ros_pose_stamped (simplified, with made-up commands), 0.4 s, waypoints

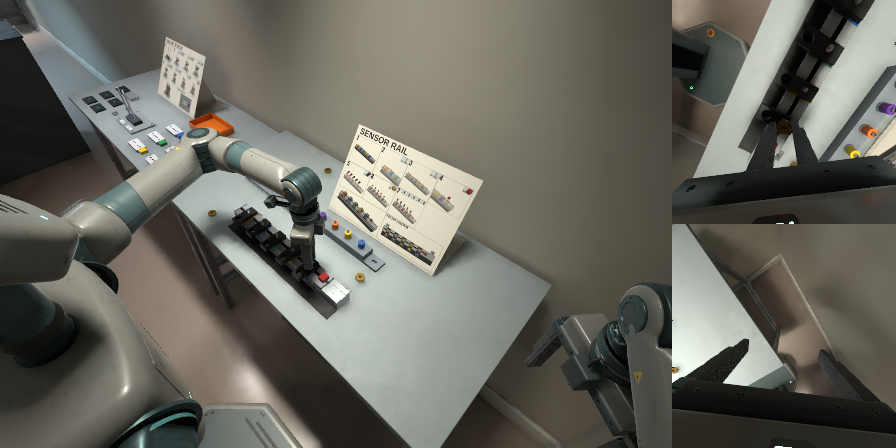R 525 -499 244, 0 0 -100, -65 -76 0, 128. L 526 87 80, 0 0 -100, 79 61 1, 26. Base. Camera 174 -387 814, 48 51 -71, 71 -70 -1
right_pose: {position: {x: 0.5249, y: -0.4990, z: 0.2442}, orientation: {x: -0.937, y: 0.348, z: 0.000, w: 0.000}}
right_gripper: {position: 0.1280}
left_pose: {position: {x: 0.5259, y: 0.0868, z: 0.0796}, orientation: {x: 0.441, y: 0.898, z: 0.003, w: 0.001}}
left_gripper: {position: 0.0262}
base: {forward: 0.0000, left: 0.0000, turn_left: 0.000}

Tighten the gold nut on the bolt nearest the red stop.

right_pose: {position: {x: 0.5249, y: -0.4982, z: 0.2442}, orientation: {x: -0.939, y: 0.343, z: 0.001, w: 0.002}}
left_pose: {position: {x: 0.5265, y: 0.0868, z: 0.0793}, orientation: {x: 0.479, y: 0.878, z: 0.000, w: 0.001}}
left_gripper: {position: 0.0412}
base: {forward: 0.0000, left: 0.0001, turn_left: -0.001}
